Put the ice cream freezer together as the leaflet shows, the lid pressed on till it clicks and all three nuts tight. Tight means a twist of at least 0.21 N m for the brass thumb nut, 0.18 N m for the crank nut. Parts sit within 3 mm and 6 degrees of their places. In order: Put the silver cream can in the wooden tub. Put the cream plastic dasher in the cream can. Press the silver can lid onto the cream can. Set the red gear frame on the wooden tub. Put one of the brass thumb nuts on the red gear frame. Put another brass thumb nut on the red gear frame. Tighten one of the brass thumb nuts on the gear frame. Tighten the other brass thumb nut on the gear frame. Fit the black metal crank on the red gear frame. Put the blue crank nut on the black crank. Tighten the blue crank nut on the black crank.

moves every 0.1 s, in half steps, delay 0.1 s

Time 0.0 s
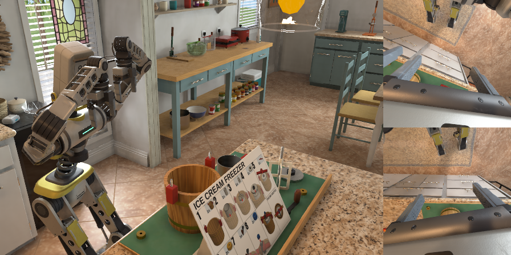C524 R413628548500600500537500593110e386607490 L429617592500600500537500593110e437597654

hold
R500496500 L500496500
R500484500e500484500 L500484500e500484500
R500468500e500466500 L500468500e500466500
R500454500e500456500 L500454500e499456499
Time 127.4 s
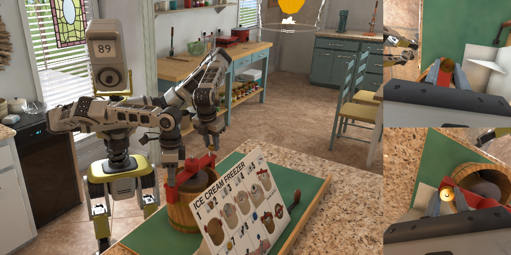C524 R482650475500600500498500600030e415600502 L517645522516597518575500434031e526577581

L491506490
hold
hold
hold
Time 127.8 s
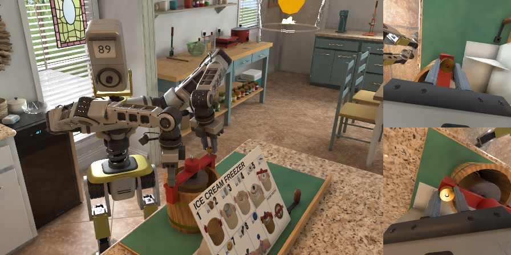C524 R482650475500600500498500600030e415600502 L516646520516597518575500434031e525577578

L500500500
L499502501e507506499
L499504501
L500506500
L500506500
L500506500
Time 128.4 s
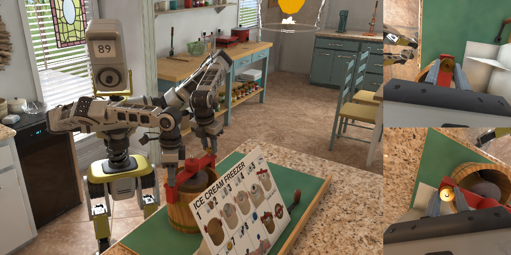C524 R482650475500600500498500600030e415600502 L516646520516597518575500434031e526578578

L500506500
L500506500
hold
hold
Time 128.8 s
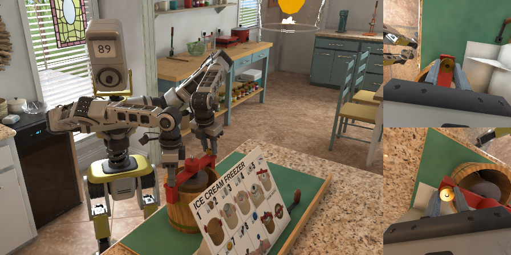C524 R482650475500600500498500600030e415600502 L516648520516597518575500434031e526578578

hold
L500502500
L500506500
L500506500
L500506500
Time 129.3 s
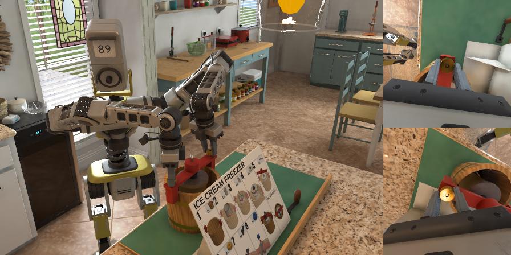C524 R482650475500600500498500600030e415600502 L516649520516597518575500434031e527578578

hold
L501504501
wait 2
R499502499500500500514 L501504501501516499504
L501504501501532499500
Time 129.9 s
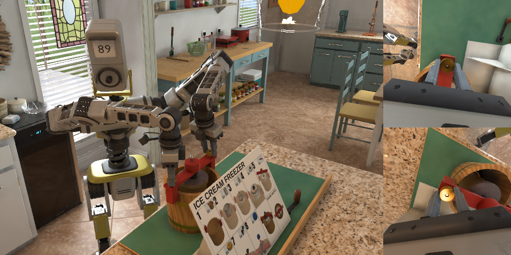C524 R482650475500600500498500600031e415600502 L516649520516597518574500433031e527579578

L500502500500538500500
L500502500500540500500
R501500501 L500502500500540500500
R501502501500494500500 L500502500501540501500
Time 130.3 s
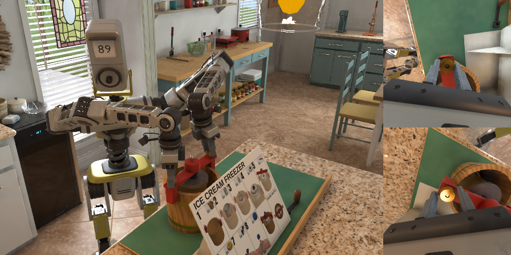C524 R482651474500600500498500600044e415600502 L516649520521597513552500415031e528579579

R501502501500458500500 L500502500501540501500e515516511
R501500501500420500500 L500502500500540500500
R500500500500402500500 L500502500500540500500
R499500499500400500500 L500502500500540500500
